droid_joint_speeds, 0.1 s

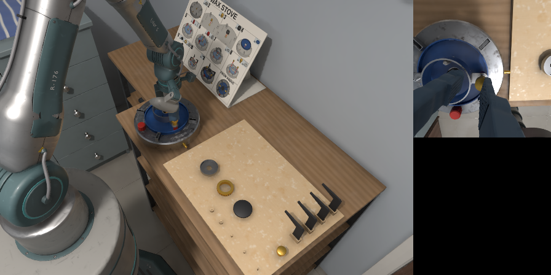R joints -16 35 119 0 26 -136, 478 127 114, 0 0 -100, -46 -89 0, 31. Torso joints 247. Camera 70 -460 893, 43 45 -78, 72 -69 -1

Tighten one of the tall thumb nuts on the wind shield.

[-0.01, -0.01, -0.01, -0.03, 0.02, 2.00, 0.66, 0.000]
